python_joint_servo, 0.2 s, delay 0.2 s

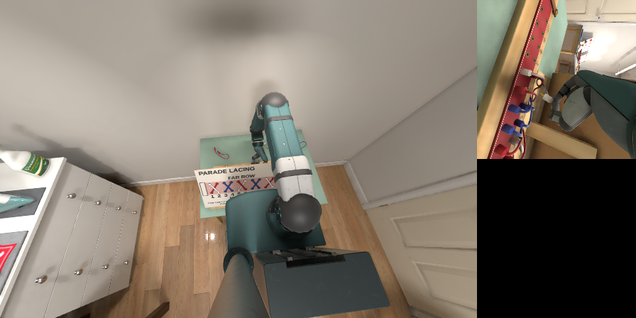R joints -1 77 83 79 116, 370 29 89, -56 53 -64, -68 -73 -1, 0, tips 17 38 107, 19 52 108, 7 44 64. Torso joints 833. Base. Head -6 63. Camera 3 167 965, 45 -4 -89, -10 -100 0
arm.servo_j([-0.018, 1.347, 1.447, 1.378, 2.024])
arm.gripper.move(0.000)
arm.move_thumb(0.017, 0.038, 0.107)
arm.move_index(0.019, 0.052, 0.108)
arm.move_middle(0.007, 0.044, 0.064)
torso.move(0.833)
base.move(0.000, 0.000, 0.000)
head.move(-0.098, 1.101)

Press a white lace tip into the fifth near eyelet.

arm.servo_j([-0.016, 1.358, 1.436, 1.377, 2.025])
arm.move_thumb(0.018, 0.042, 0.105)
arm.move_index(0.020, 0.049, 0.106)
